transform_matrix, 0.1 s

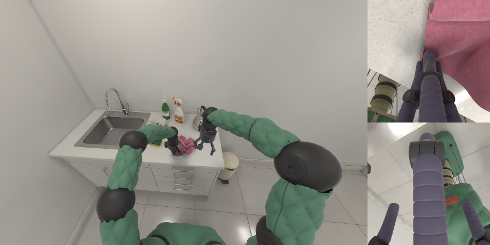R 502 -85 260, 0 0 -100, 9 -100 0, 99. L 603 126 24, 0 0 -100, 93 -37 0, 6. Camera 60 6 855, 74 6 -67, 8 -100 0
right matrix: 0.996 0.088 -0.005 0.502 0.088 -0.996 0.000 -0.085 -0.005 0.000 -1.000 0.260; gripper: 0.099
left matrix: 0.373 0.928 0.001 0.603 0.928 -0.373 0.000 0.126 0.001 0.001 -1.000 0.024; gripper: 0.006

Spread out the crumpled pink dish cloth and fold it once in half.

right matrix: 0.948 0.318 0.003 0.542 0.318 -0.948 0.000 -0.070 0.003 0.000 -1.000 0.207; gripper: 0.066
left matrix: 0.347 0.938 0.000 0.571 0.938 -0.347 0.001 0.158 0.001 0.000 -1.000 0.039; gripper: 0.005
